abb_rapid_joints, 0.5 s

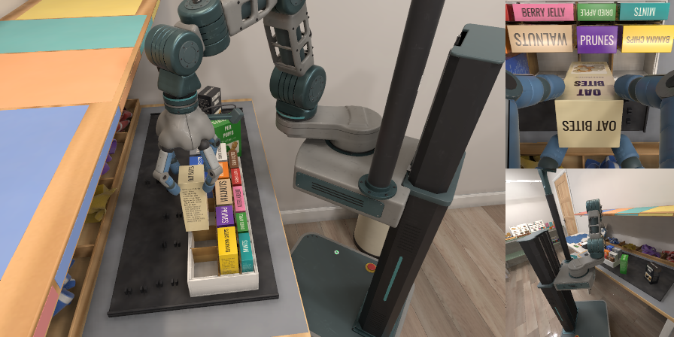R joints -25 -58 14 92 0 73 -1, 256 456 238, 0 1 -100, 11 99 1, 71, tips 0 -45 157, 44 0 157, 0 45 157, -45 0 157. Torso joints 590. Base. Camera -158 868 704, 42 -66 -62, -85 -53 -1
MoveAbsJ [-25.5,-57.9,14.3,92.3,0.4,72.8,-0.9], vmax, fine, tool0;
g_MoveTo 70.5;
Set_thumb [0.0,-44.9,156.8];
Set_index [44.4,0.0,157.0];
Set_middle [0.0,44.6,157.1];
Set_ring [-45.0,0.0,157.2];
Set_torso [590.2];
Set_base [0.0,0.0,0.0];

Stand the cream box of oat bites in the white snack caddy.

MoveAbsJ [-26.7,-58.2,16.0,92.7,0.5,71.2,0.2], vmax, fine, tool0;
g_MoveTo 55.6;
Set_thumb [0.0,-32.9,153.8];
Set_index [23.5,0.0,151.2];
Set_middle [0.0,23.5,151.4];
Set_ring [-23.8,0.0,150.6];
Set_base [-0.1,0.1,0.0];
